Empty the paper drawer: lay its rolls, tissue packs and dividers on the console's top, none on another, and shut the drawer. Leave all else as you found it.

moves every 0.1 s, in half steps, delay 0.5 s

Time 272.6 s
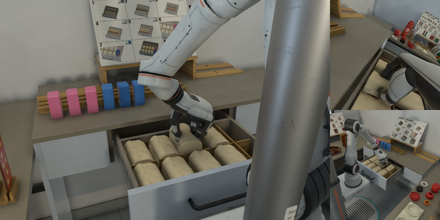C526 R523621452494599516594500534030t522529677i534580678m509581678r486559580l469559572e547494362

R506454500
R510448503
R515446505m499490496
R520442507
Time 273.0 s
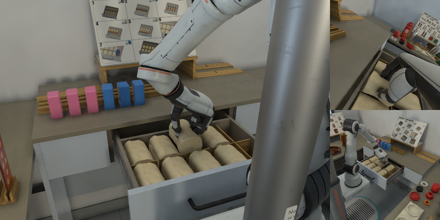C526 R522616452494599516594500534029t522529677i534579679m509580680r486561579l469559572e549494360

R522436511
R522438517
R524446523
R528460534
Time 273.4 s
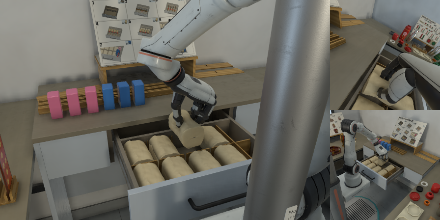C526 R523606452494599516594500534028t520529677i534577679m510579680r486561579l469559572e554493355

R534472549
R542486563
R548494573t501516498m499491496
R552500576i499493498
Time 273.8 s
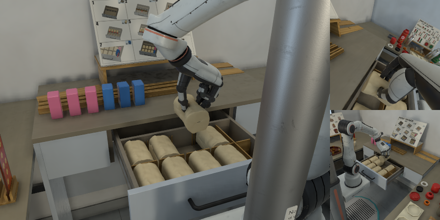C526 R528593455494599516594500534027t520530677i534577679m510578680r486561579l469559572e558493350

R552498578m499490496
R551498579t501516497i498492498
R547496580m499489496
R548496582t501516497m499489495
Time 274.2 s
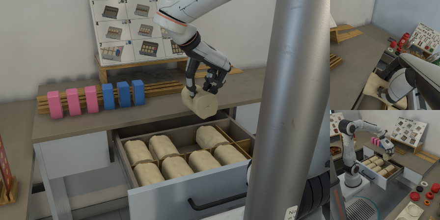C526 R535586465494599515594501534025t521531677i534576678m510578680r486561579l469559572e556493352

R549496580t501517497i499492497
R551498579
R553498580
R551500581i498493498m498489495
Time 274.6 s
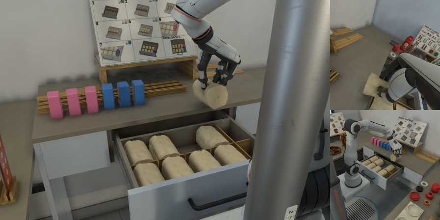C526 R546586483494599514594501534023t521532677i534575679m510578680r486561579l469559572e553494363

R550498583
R552498583t501516497
R553496580i498493498
R551496581m500490496
